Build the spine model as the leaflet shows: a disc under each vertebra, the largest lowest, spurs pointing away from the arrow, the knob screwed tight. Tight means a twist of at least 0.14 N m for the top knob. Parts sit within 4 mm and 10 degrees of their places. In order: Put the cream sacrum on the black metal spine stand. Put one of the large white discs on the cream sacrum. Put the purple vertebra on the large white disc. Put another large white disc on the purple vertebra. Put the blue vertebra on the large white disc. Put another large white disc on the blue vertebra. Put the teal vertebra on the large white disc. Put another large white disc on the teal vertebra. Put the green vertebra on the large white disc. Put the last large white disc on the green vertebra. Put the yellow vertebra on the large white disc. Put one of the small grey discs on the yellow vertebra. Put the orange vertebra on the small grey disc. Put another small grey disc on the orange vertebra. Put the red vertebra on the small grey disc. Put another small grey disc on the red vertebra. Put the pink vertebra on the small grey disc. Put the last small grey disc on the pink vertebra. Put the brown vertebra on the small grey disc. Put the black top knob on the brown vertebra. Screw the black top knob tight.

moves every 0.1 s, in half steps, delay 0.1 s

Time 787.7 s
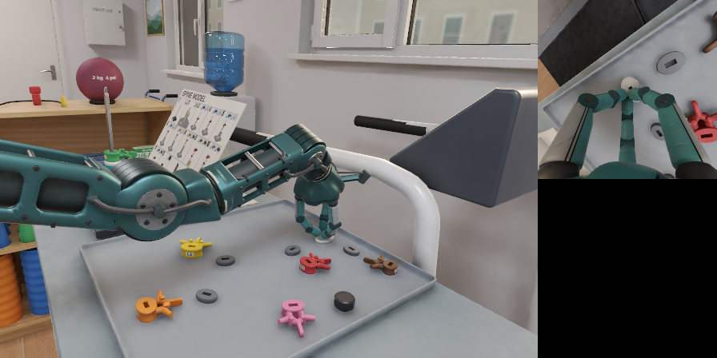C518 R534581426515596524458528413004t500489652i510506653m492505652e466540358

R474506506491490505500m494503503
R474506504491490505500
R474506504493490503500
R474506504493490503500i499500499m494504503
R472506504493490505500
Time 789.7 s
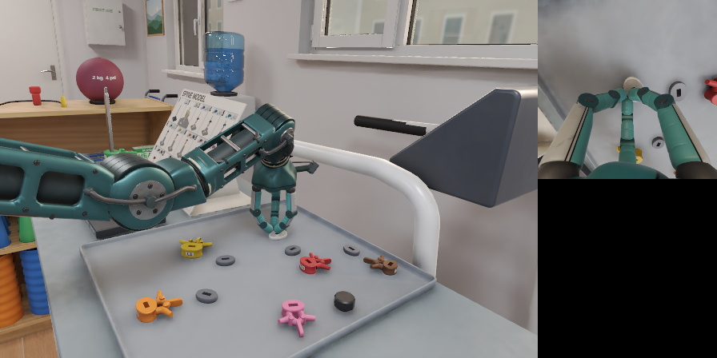C518 R509581429503600505491505400005t500489652i509505653m491505653e460540365

R496506501
hold
hold
R500496500
R498492501500504500500
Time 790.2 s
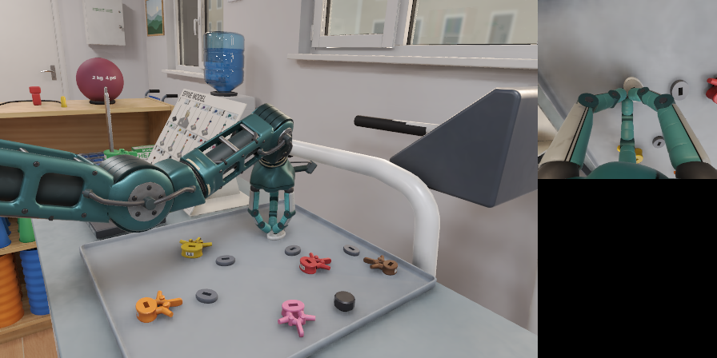C518 R508581430503600505492505400005t500489652i509505653m490506653e459541365

R500486500500512500500m497502501
R502484499498520501500m503498498
R504486499497526503500m505497498
R504492499497528503500
R506496498497528503500
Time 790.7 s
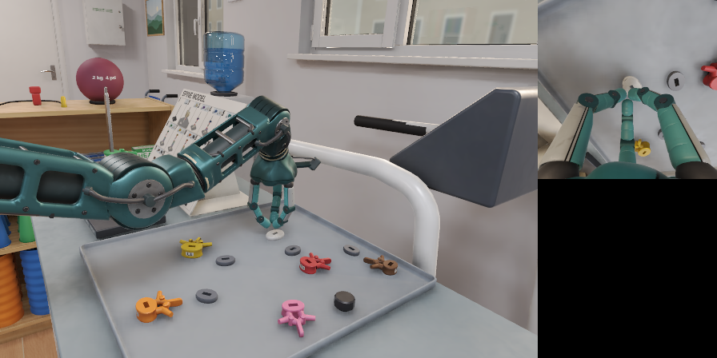C518 R509578429502600503476503403005t500489652i509505653m489506653e459540366

R506498500496526501500
R504498500498520501500
R502500499498514501500
hold
hold
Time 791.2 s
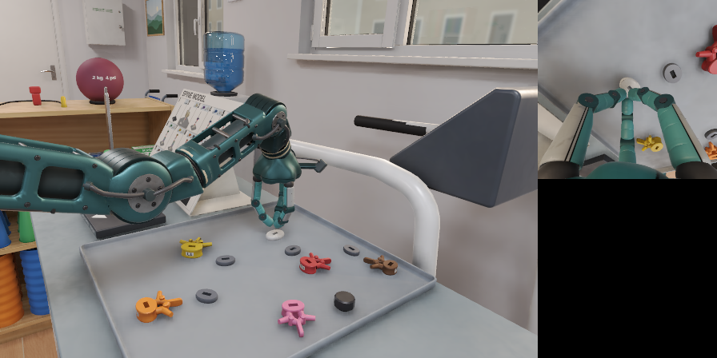C518 R510578429500600500458500409004t500489652i509505653m491505653e458539367

hold
Rt500497502i503502501m497502501
Rt500479507i519511506m482511506
Rt500460507i540523506m460523506
Rt500441501i555532500m448530500
Rt500449495i543525497m456525497
Rt500469494i530518493m469518493
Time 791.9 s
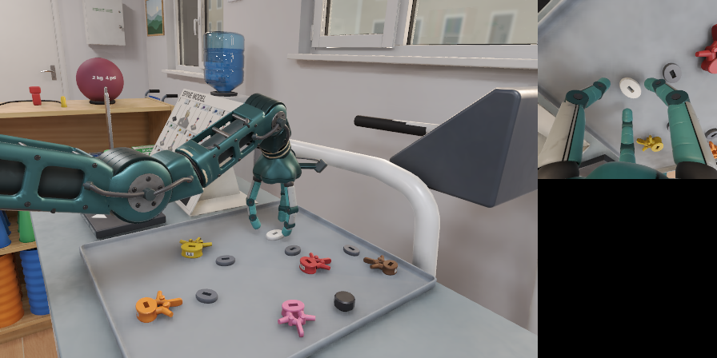C518 R510578429501600500459500409081t500451660i543525660m458524660e458539368

Rt500485495
Rt500492498
hold
Rt500497499
Rt500503500i499500500m501500500
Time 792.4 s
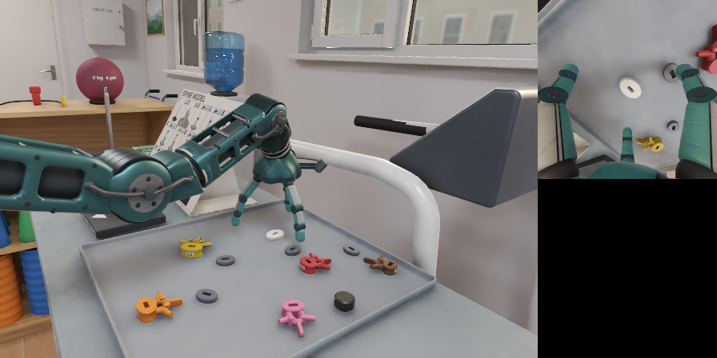C518 R510578429501600500459500409148t500415653i572542653m428542653e458539368

Rt500511500i494497500m506497500
R499502498t500512500i490494500m510494500
R501504497t500510499i491495499m509495499
Rt500507499i491495499m509495499
R502504499t500505500i491495500m509495500
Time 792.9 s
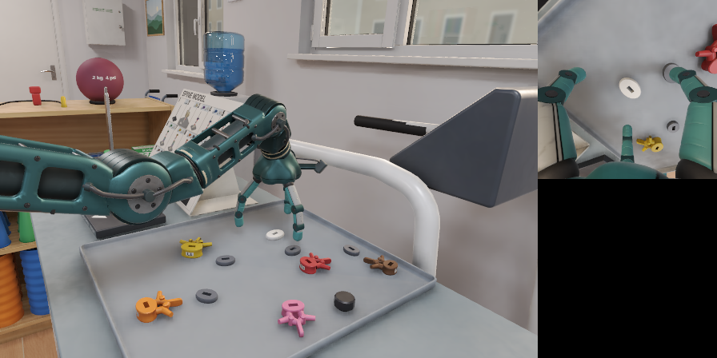C518 R510578429501600500459500409129t500427653i563537653m437537653e458539367

R500504500t500505500i490494500m510494500
R500504500t500506500i489494500m511494500
R499504498500502500500t500507500i490494500m510494500
R499504498t500508500i490494500m510494500
R499504498t500508500i490494500m511494500
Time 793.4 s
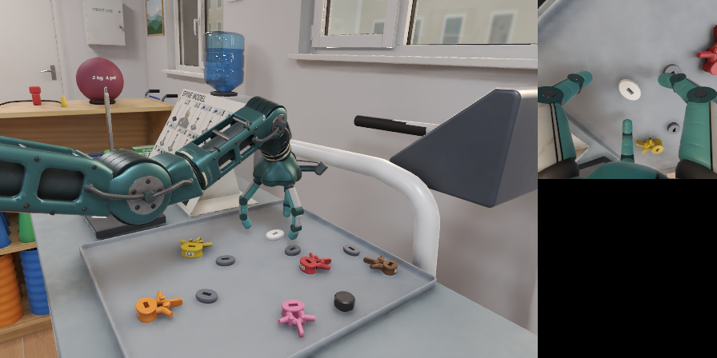C518 R510579429501600500458500409101t500437653i549528652m451528652e458540367

R500504500t500508500i490494497m510494497
R502504499t500508500i490494492m510494492
Rt500509500i490494488m510494487
R500502500t500511498i489494487m510494487
R500504500t500512493i496498493m504498493
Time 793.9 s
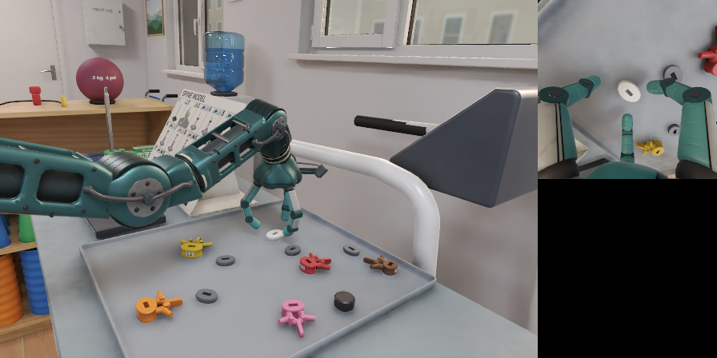C518 R510580428500600500458500409068t500449653i533519645m467519645e458540367

Rt500512489i497498495m503498496
R500502500t500512486i498499498m502499498
Rt500510493i498499498
Rt500506500i491495495m510494495
Rt500496503i499500500m501500500
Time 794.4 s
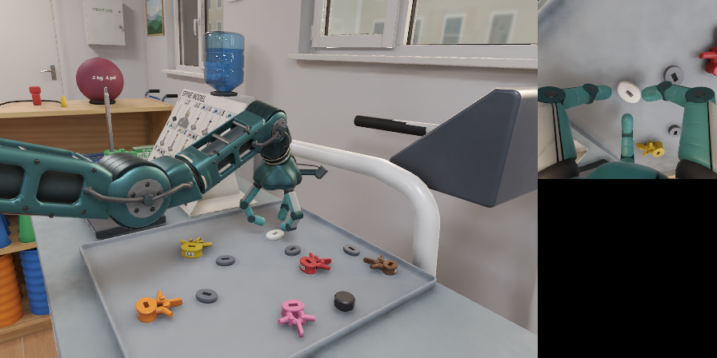C518 R510581428501600500458500409046t500467640i527515637m473515637e458541367

Rt500499497
Rt500501496i501501501m498501501
Rt500507495i493496496m507496496
Rt500502499i501501501m499501501
hold
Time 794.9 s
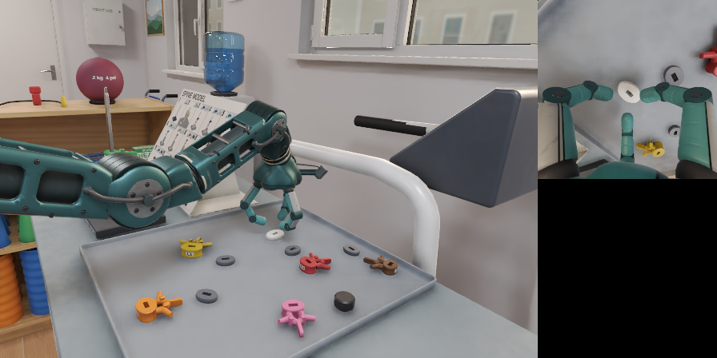C518 R510581428501600500458500409038t500470637i523513635m477513635e458541367

Rt500498500
hold
hold
R499504498
R499508498
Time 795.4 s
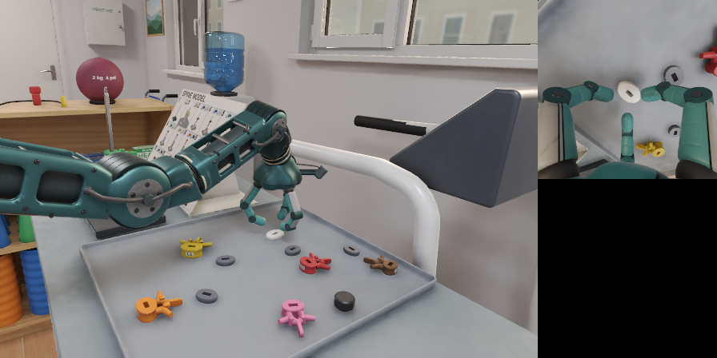C518 R510581428501600500458500409042t500470636i525515637m475515637e458541367

R500514500
R500520500
R500524500
R500524500
R500518500
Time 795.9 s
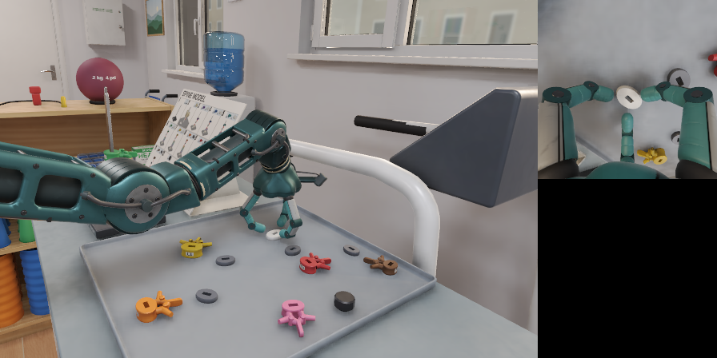C518 R510586428500600500458500409042t500470636i525515637m475515637e457542366

R500510500
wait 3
R500500500
R500502500
hold
R500504500
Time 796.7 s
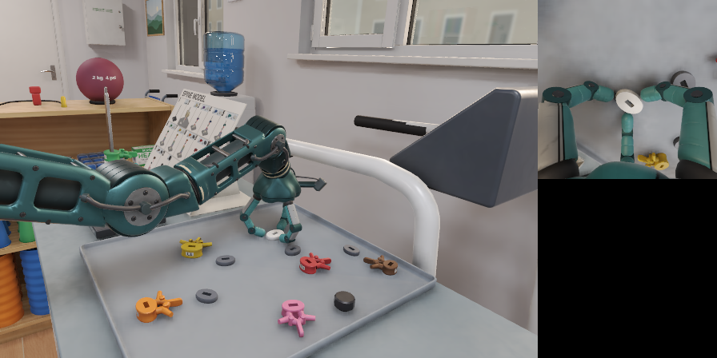C518 R510588428501600500458500409042t500470636i525515637m475515637e457543366

hold
R500504500
hold
hold
Rm499501500
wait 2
Ri501501500
hold
Rt500506500i496498500m504498500
Rt500505500
Rt500505500
Rt500503500i496498500m504498500
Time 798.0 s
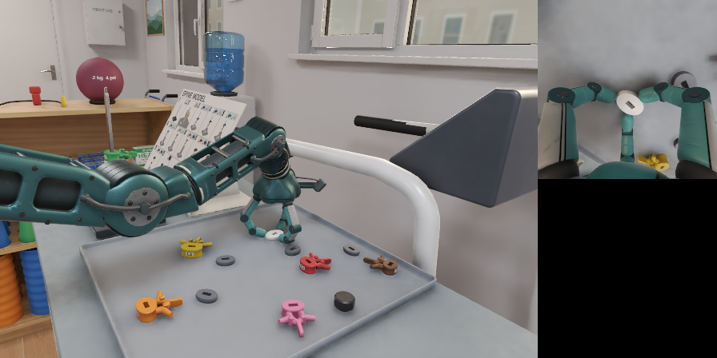C518 R510588428501600500458500409037t500474636i523513636m476514636e457543366

R500504500t500499500i499499500m501500500
Rt500500499i497498499m502499499
hold
R500502500i498499499
R500502500
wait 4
R500496500e502490499
R500486500e502482499
R502474499e502474499
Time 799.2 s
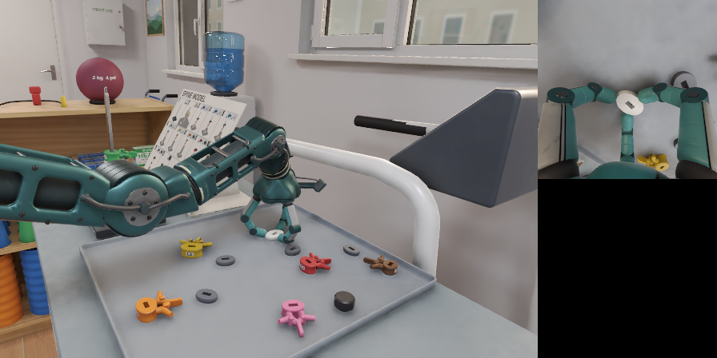C518 R510588428500600500458500409034t500475636i522513636m478513636e457543366

R500466500e502468499
R500458500e503458501
R500452500i498498499e501452502
R500446500e503450501
R500442500m502498499e503448501
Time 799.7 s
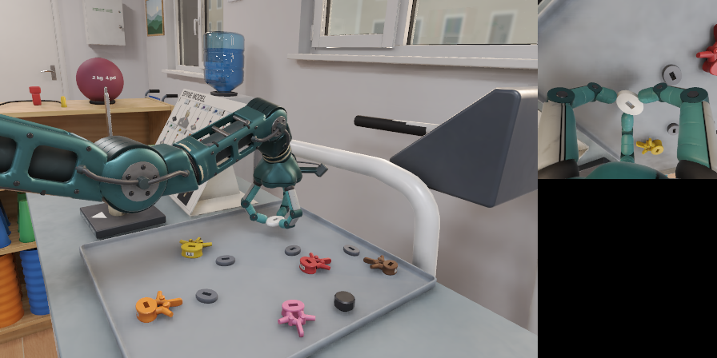C518 R510578428500600500458500409034t500475636i522513636m478513636e457533366

R500446500m502498499e503450501
R500450500i498498499m502498499e503450501
R500454500i498498499m502498499e502452499
R500454500i498498499m502498499e500452500
R499456498i498498499m502498499e500454500
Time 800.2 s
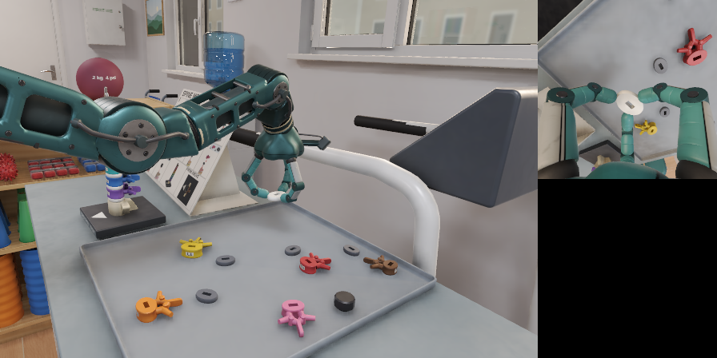C518 R510564428500600500458500409034t500475636i522513636m478513636e457520366

R499454498i498498499m501498499e500454500
R500454500i498498499m501498499e500452500
R500452500i498498499m501498499e501452502
R500452500i498498499m502498499e500452500
R500454500i498498499m502498499e500452500
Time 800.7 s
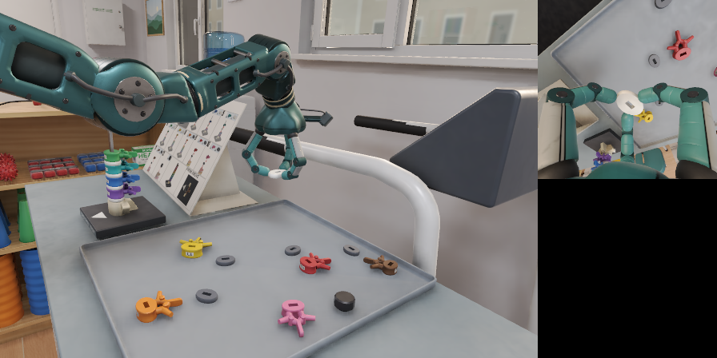C518 R510552428500600500458500409034t500475636i522513636m478513636e457508366

R500454500i498498499m502498499e500452500
R500454500i498498499m501498499e500452500
R500450500i498498499m501498499e500452500
R500452500i498498499m501498499e500452500
R500452500i498498499m501498499e500452500
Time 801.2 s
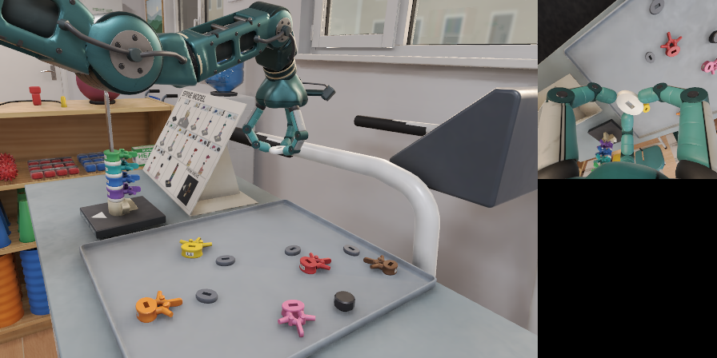C518 R510540428500600500458500409034t500475636i522513636m478513636e457495366

R499454498i498498499m501498499e500452500
R500454500i498498499m501498499e500452500
R500454500i498498499m501498499e500452500
R500454500i498498499m501498499e500452500
R500452500i498498499m501498499e500454500
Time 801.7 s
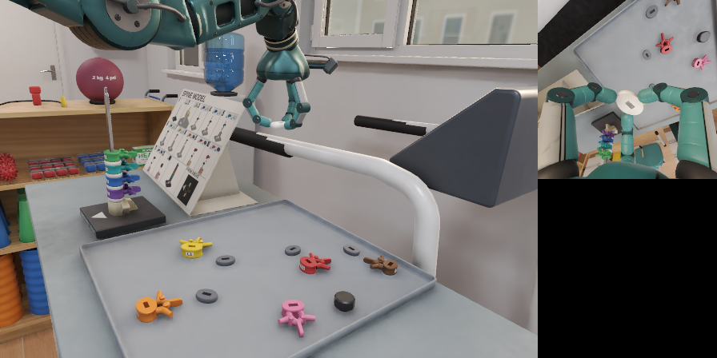C518 R510527428500600500458500409034t500475636i522513636m478513636e457483366

R500454500i498498499m501498499e500454500
R500460500i498498499m501498499e500456500
R499468498i498498499m501498499e499460498
R499478498i498498499m501498499e500470500
R500486500i498498499m501498499
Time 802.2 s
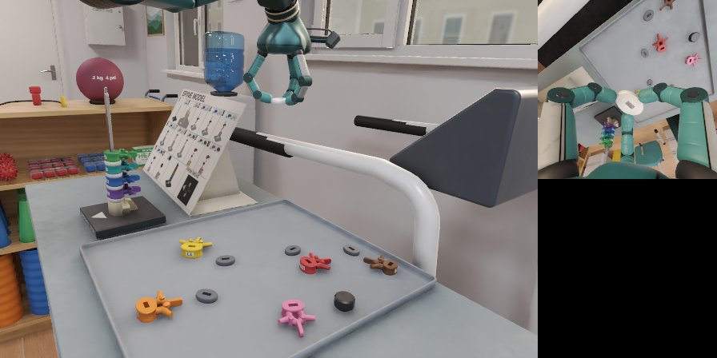C518 R510516428500600500458500409034t500475636i522513636m478513636e457471366

Ri498498499m501498499
Ri498498499m501498499
Ri498498499m501498499
Ri498498499m501498499
Ri498498499m501498499
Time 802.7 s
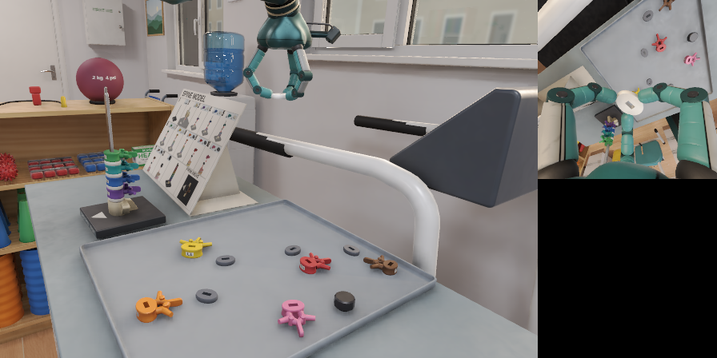C518 R510515428500600500458500409034t500475636i522513636m478513636e457469366

R498498501i498498499m501498499
R492498501501496502500i498498499m501498499
R482496503501490502500i498498498m501498499
R465494505500482500500i498498498m501498499
R450494508500476500500i499498499m501498499
R436492512500470500500i499498499m501498499
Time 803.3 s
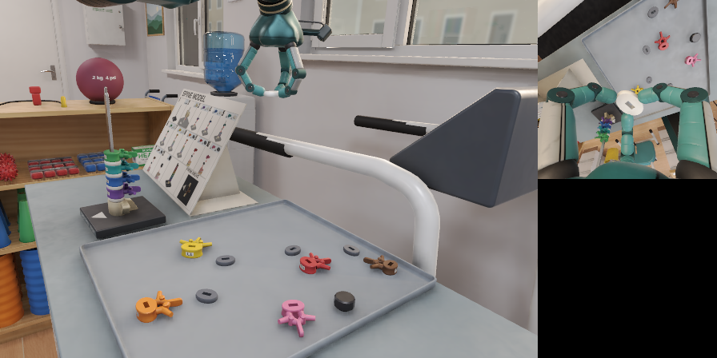C518 R505514429500600501466501406034t500475636i522513635m478513636e456472366

R428490513500466500500i499498499m501498499
R425490511498464501500i499498499m501498499
R425490511498464501500i499498499m501498499
R426492513500464500500i499498499m501498499
R423494512501464502500i499498499m501498499
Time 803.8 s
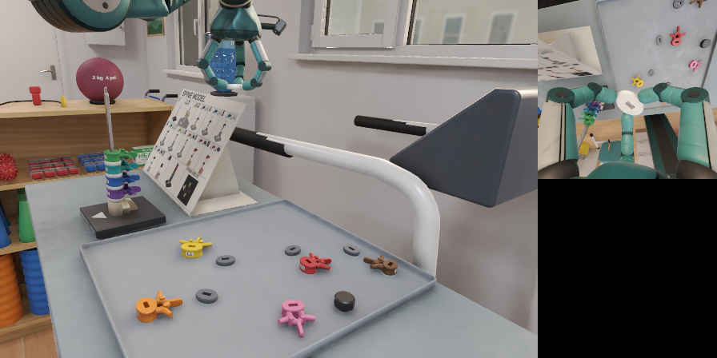C518 R486511432501600500497500400034t500475636i522513635m478513635e448479367

R423494512499464503500i499498499m501498499
R421494513498464501500i499498499m501498499
R420494513498464501500i499498499m501498499
R420496513501464502500i499497499m501498499
R420494513501464502500i499497499m501498499
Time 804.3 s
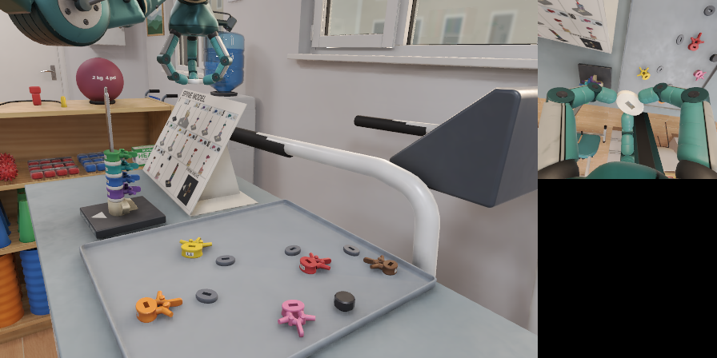C518 R465510436501600500530500405034t500475636i522513635m478513635e440483369

R421496511498464501500i499498499m501498499
R421496511498464501500i499498500m501498500
R420498513501464502500i499498500m501498500
R418500514501464502500i499497499m501498499
R418500514500464500500i498497499m501498499
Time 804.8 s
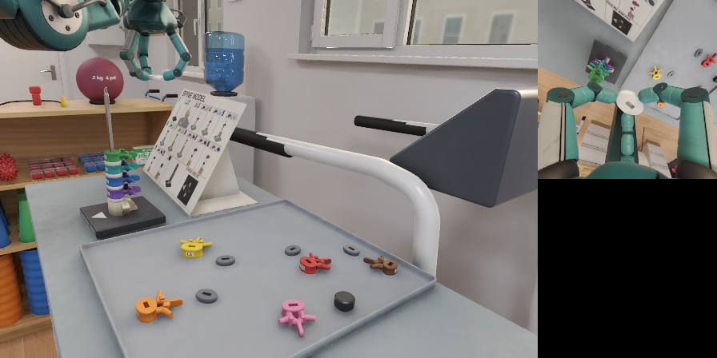C518 R444509439500600501560501420035t500475636i522513636m478513636e432485373

R421500513500464500500i498497499m501498499
R423502512500466500500i499497499m501498499
R427508511499472503500i499498499m501498499
R436514512499480503500i499498499m501498499
R456514508500490500500i499498499m501498499
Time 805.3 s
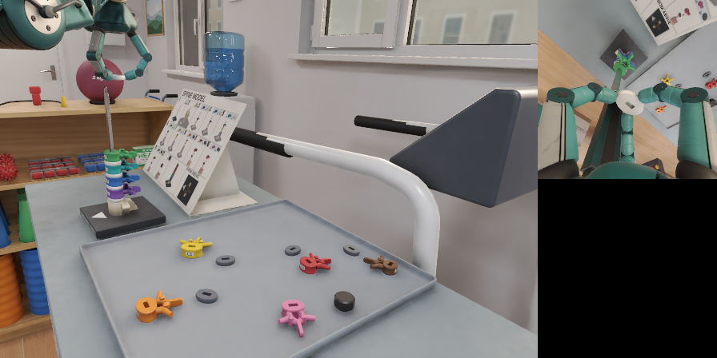C518 R424510442500600500580500440034t500475636i522513636m478513636e422485376

R474512504500496500500i499497499m501498499
R489508500i499497499m501498499
Ri499497499m501498499
R502500499i499497499m501498499
Ri499497499m501498499
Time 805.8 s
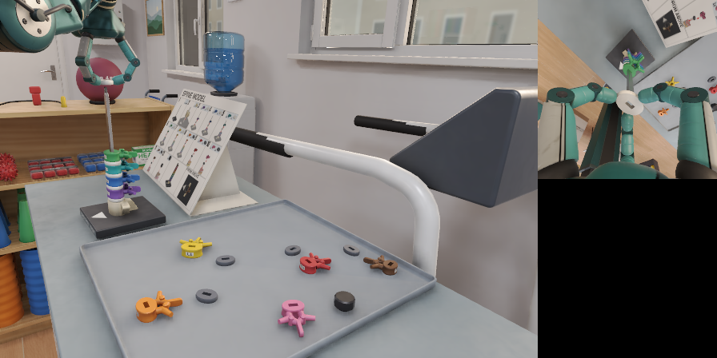C518 R419513443500600500582500443034t500475636i522513636m478513635e419486377

Ri499497499m501498499
Ri499497499m501498499
Ri499497499m501498499
Ri499497499m501498499
Ri499497499m501498499
Ri499497499m501498499
Ri499497499m501498499
R501502497500498500500i499497499m501498499
R503504497i499497499m501498499
R501504497i499497499m501498499
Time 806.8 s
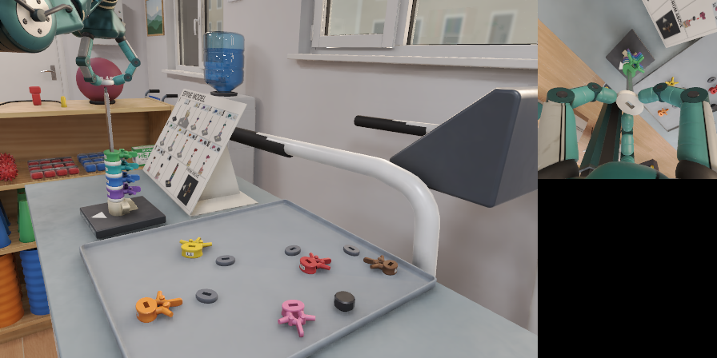C518 R419513443500600500583500444034t500475636i522513636m478513635e419486377

R501504497i499497499m501498499
R499504498i499497499m501498499
R500504500i499497499m501498499
R500504500i499497499m501498499
R500504500i499497499m501498499
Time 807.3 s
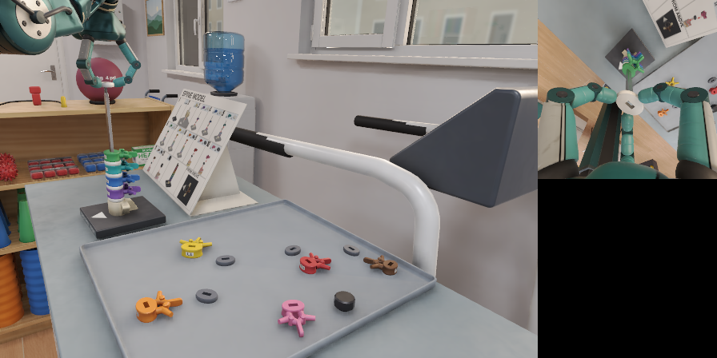C518 R419514443500600500583500444034t500475636i522513636m478513635e419487376

R500504500i499497499m501498499
R500504500i499497499m501498499
R500504500i499497499m501498499
R500506500i499498499m501498499
R500506500i499498499m501498499
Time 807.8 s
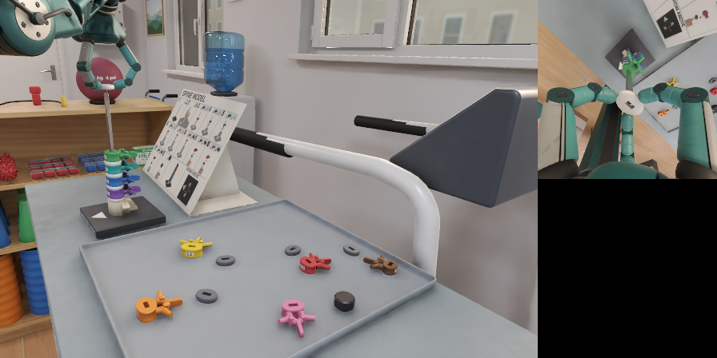C518 R419515443500600500583500444034t500475636i522513636m478513635e419487376

R500504500i499497499m501498499
R500504500i499497499m501498499
R500506500i499497499m501498499
R500506500i499497499m501498499
R500504500i499497499m501498499
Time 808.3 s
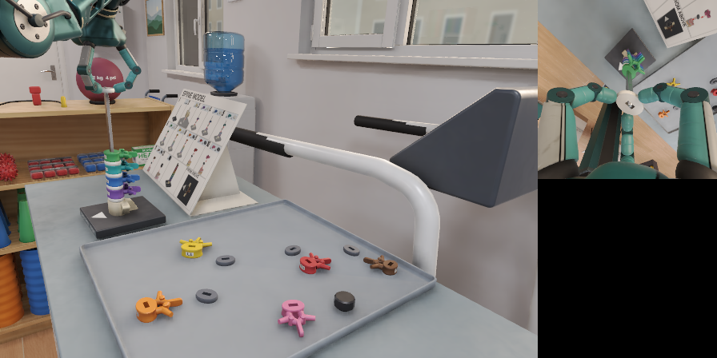C518 R419517443500600500583500444034t500475636i522513636m478513635e419488375

Ri499497499m501498499
Ri499497499m501498499
Ri499497499m501498499
Ri499497499m501498499
Ri499497499m501498499
Ri499497499m501498499
Ri499497499m501498500
Ri499497499m501498500
Ri499497499m501498499
R499504498i499498499m501498499
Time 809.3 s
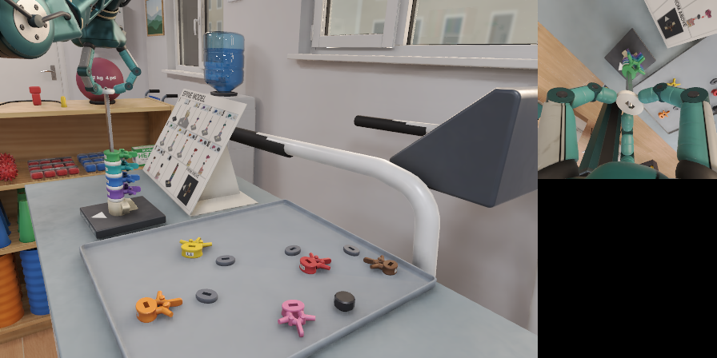C518 R419517443500600500583500444034t500475636i522513636m478513636e419488375

R501506497i499498499m501498499
R501508497i499497499m501498499
R500508500i498497499m501498499
R500508500i498497499m501498499
R500508500i499497499m501498499
